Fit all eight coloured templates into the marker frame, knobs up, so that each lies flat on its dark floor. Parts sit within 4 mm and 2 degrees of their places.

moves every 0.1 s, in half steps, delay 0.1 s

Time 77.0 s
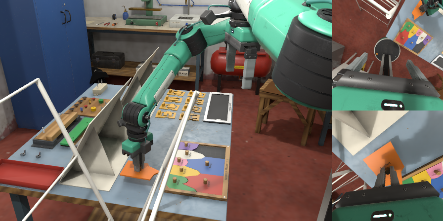C527 R475672474500600500562500578013e525572538 L544570428501600500487500599110e547528337

R556498537500568500500e514496552
R567498542500580500500
R571498543500588500500
R575498544498592499500
R571498543498590499500
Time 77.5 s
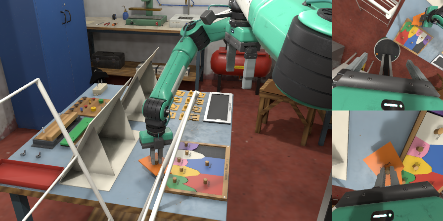C527 R491672484499600500598501519013e530572553 L544570428501600500487500599110e548528337

R571498543501590498500
R573498543501590498500
R574498541500590500500
R573500543500592500500
R571500543501590498500e547510548
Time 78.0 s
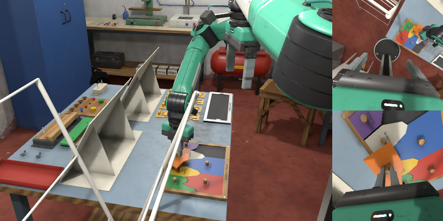C527 R511672495499600500579500439013e542575571 L544570428501600500487500599110e548528337

R572500541501590498500e549506549
R572498541500592500500e553508548
R572498541500592500500e557508547
R572498541500588500500e556504545
R572500541500588500500e556502543
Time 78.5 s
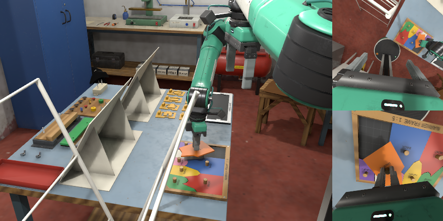C527 R528672506499600500514500401013e557577585 L544570429501600500487500599110e548528337

R566510539499582498500e554504536
R559518535499574498500e548504528
R540524522500550500500
R522528510502526501500
R510518503500510500500
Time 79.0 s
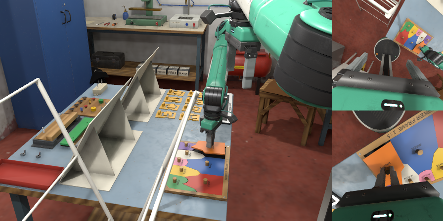C527 R544677516500600499446499416013e570578594 L544570429501600500487500599110e548528337

R502504499500504500500
hold
hold
R504500499
R504504499
R505506497
